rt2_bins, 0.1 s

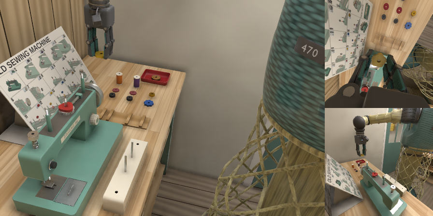R 385 -600 285, 0 0 -100, -77 64 -1, 38. Base. Camera 634 264 694, -41 -70 -58, -89 45 9

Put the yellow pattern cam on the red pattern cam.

0 139 141 133 128 128 128 184 128 128 128
